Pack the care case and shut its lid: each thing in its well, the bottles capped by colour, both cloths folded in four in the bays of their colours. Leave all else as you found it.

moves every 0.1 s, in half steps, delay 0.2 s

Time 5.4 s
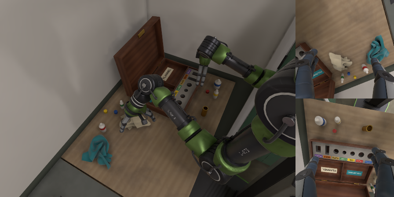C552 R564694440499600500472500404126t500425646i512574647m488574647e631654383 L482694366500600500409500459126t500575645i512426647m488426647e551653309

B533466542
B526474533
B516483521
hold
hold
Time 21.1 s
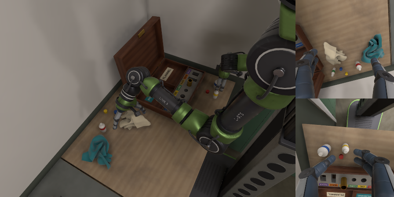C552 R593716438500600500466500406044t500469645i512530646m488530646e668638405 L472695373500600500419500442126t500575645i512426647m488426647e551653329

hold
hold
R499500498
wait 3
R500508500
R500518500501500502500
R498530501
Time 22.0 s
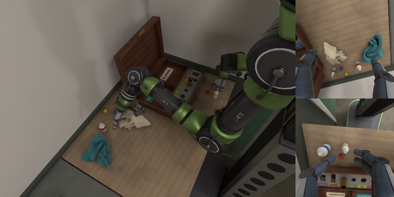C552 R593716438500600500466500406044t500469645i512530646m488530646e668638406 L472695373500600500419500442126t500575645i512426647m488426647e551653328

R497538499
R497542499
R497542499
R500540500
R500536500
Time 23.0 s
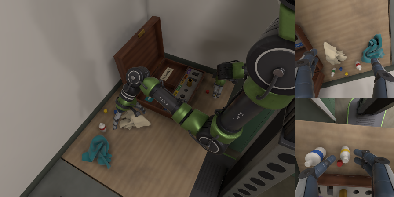C552 R592731438500600500466500406044t500469645i512530646m488530646e664641406 L472695373500600500419500442126t500575645i512426647m488426647e551653328

hold
Rt500504500i500496500m500496500
hold
Ri500496500m500496500
Rt500504500i500496500m500496500
Ri500496500m500496500
Rt500504500i500496500m500496500
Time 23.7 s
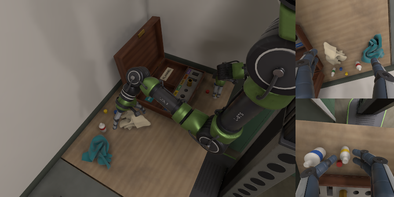C552 R592731438500600500466500406037t500472645i512526646m488526646e664641407 L472695373500600500419500442126t500575645i512426647m488426647e551653328

Rt500504500i500496500m500496500
Ri500496500m500496500
Rt500503500i500496500m500496500
Rt500503500i500496500m500496500
Rt500503500i500496500m500496500
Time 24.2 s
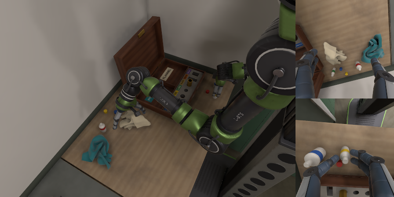C552 R592731438500600500466500406025t500478645i512520646m488520646e664641407 L472695373500600500419500442126t500575645i512426647m488426647e551653328

Rt500503500i500496500m500496500
Rt500498500i500501500m500496500
Rm500499500
Rt500505499i500496499m500498499
Rt500510498i500492498m500495498
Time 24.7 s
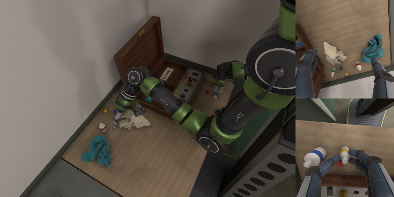C552 R592731438500600500466500406020t500480645i512517647m488516647e664641407 L472695373500600500419500442126t500575645i512426647m488426647e551653328

Rt500506499i500495499m500497499
Rt500506498i500494498m500495498
Rt500507498i500493498m500494498
hold
Rt500508498i500492498m500493498
Rt500508497
R502490499m500494498
R502472499
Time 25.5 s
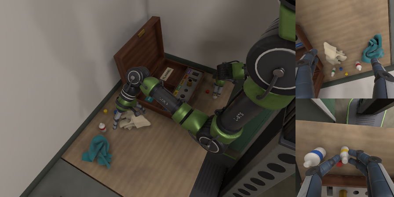C552 R592731438500600500466500406017t500481645i512516647m488514646e664641407 L472695373500600500419500442126t500575645i512426647m488426647e551653328

R500448500
R497430499
R488426499500498500500
R474434497500496500500
R455450496500492500500t500509497i500491497m500493498
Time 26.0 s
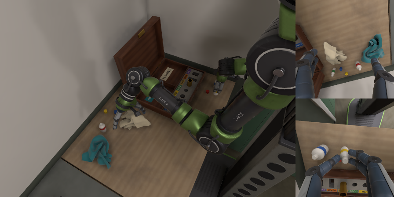C552 R592722438500600500466500406017t500481645i512516647m488514646e666639406 L472695373500600500419500442126t500575645i512426647m488426647e551653329

R436470492500488500500t500508498i500492497m500494498
R420486491500486500500
R411494491500486500500
R409494492500486500500
R409494492500484500500
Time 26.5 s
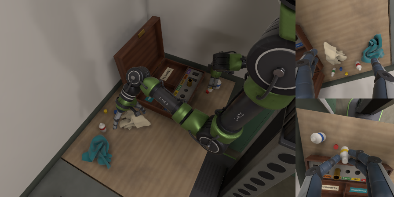C552 R582714437500600500472500404017t500481645i512516647m488514646e661643411 L472695373500600500419500442126t500575645i512426647m488426647e551653328

R409494492500484500500
R409496492498484501500
R411500491498486501500
R413506492500486500500
R423514494500488500500
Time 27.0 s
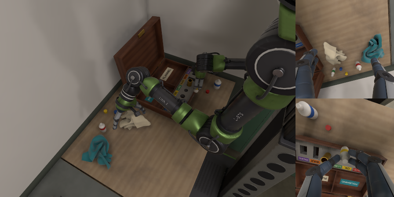C552 R559713436500600500484500401017t500481645i512516647m488514646e644650414 L472695373500600500419500442126t500575645i512426647m488426647e551653328

R438522497
R457528499501496502500t500509497i500492497
R475530499501498502500
R487526497
R495514498
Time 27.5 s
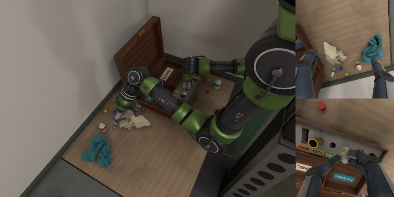C552 R545717435500600500490500400017t500481645i512516647m488514646e629653415 L472695373500600500419500442126t500575645i512426647m488426647e552653328

hold
hold
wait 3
R504498500
hold
hold
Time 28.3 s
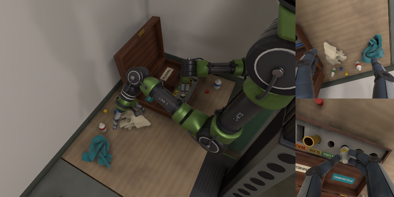C552 R543720435500600500491500400017t500481645i512516647m488514646e627653415 L472695373500600500419500442126t500575645i512426647m488426647e552653328

hold
R502500499
R502504499
R500508500
R500510500
R502510499
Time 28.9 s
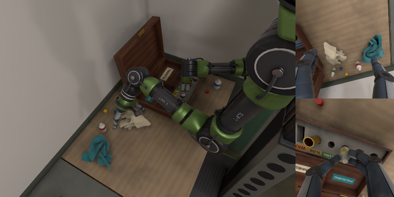C552 R544720435500600500491500400017t500481645i512516647m488514646e628653415 L472695373500600500419500442126t500575645i512426647m488426647e552653328

R502510499
R502510499
R502512499
R503512501
R502510499
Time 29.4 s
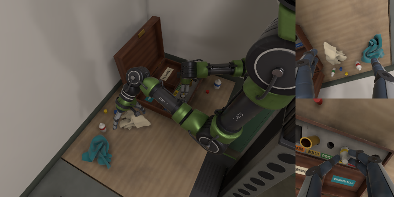C552 R544723435500600500491500400017t500481645i512516647m488514646e627653415 L472695373500600500419500442126t500575645i512426647m488426647e552653328

R502510499
R502510499
R503512501
R500512500
R500510500
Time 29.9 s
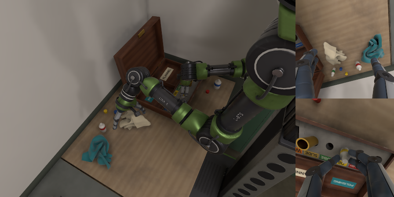C552 R544725435500600500491500400017t500481645i512516647m488514646e627653415 L472695373500600500419500442126t500575645i512426647m488426647e552653328

R502510499
R502512499
R502512499
R502510499
R502506499
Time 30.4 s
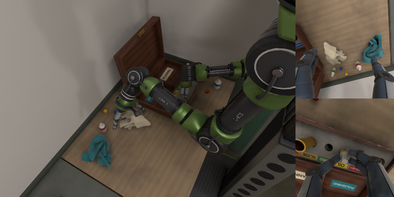C552 R544728436500600500491500400017t500481645i512516647m488514646e626653415 L472695373500600500419500442126t500575645i512426647m488426647e552653328

hold
R502498499t500511495i500489496m500493497
hold
Rt500511496m500493498
hold
hold
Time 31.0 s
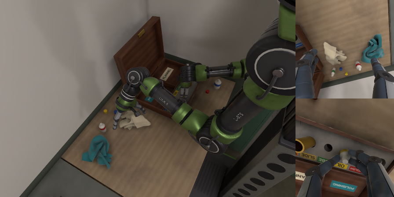C552 R544729436500600500491500400016t500482644i512516646m488514646e626654415 L472695373500600500419500442126t500575645i512426647m488426647e552653328

hold
Rt500506498i500494498m500496499
Rt500501500i500499500m500499500
Rt500499500i500501500m500501500
Rt500498500i500503500m500503500
R502500499t500497500i500504500m500504500
Rt500493500i500508500m500510500
Rt500490500i500510500m500512500
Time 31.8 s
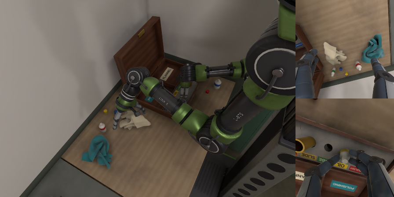C552 R544729436500600500491500400020t500480645i512518647m488516646e626654415 L472695373500600500419500442126t500575645i512426647m488426647e552653328

Rt500494500
Rt500497500
hold
hold
hold
hold
